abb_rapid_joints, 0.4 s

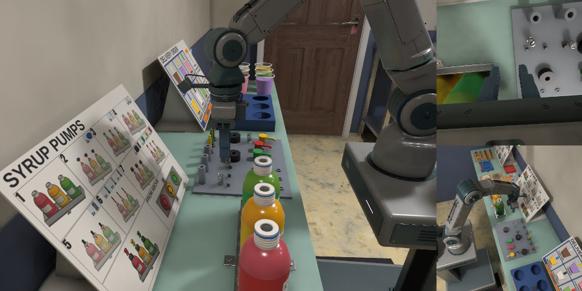R joints 7 24 28 106 -12 54 27, 519 148 940, 0 0 -100, -1 -100 0, 28. Torso joints 454. Camera 471 777 1265, 9 -89 -45, -100 -10 0
MoveAbsJ [7.0,23.7,27.9,105.7,-12.0,53.5,26.6], vmax, fine, tool0;
g_MoveTo 27.9;
Set_torso [454.5];

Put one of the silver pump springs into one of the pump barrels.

MoveAbsJ [10.2,29.3,24.9,108.4,-15.3,45.5,23.1], vmax, fine, tool0;
